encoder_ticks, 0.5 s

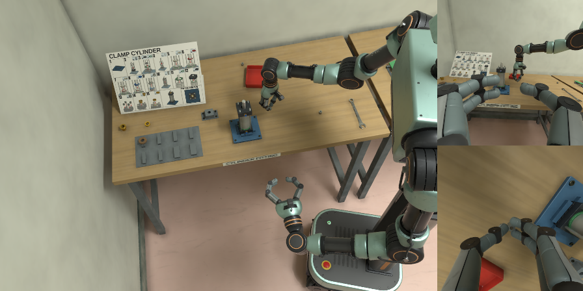R joints 22 14 62 13 -84 -59, 523 -359 917, 0 0 -100, 62 79 0, 2, tips 0 -11 145, 12 8 147, -12 8 146. L joints -11 11 84 114 -73 -20, 422 94 1081, 37 -92 11, -93 -37 0, 29, tips 0 24 129, 12 -23 131, -12 -23 131. Torso joints 943. Base. Camera 395 754 2317, 19 -52 -84, -97 -21 -9
2295,2210,2749,2201,1093,1382,2,0,-11,145,12,8,147,-12,8,146,1926,2172,2998,3340,1223,1819,29,0,24,129,12,-23,131,-12,-23,131,943,0,0,2048

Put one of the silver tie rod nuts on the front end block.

2263,2187,2921,2181,959,1498,0,0,-5,143,12,3,145,-12,3,144,1926,2172,2998,3339,1223,1819,29,0,24,129,12,-22,131,-12,-23,130,943,0,0,2048
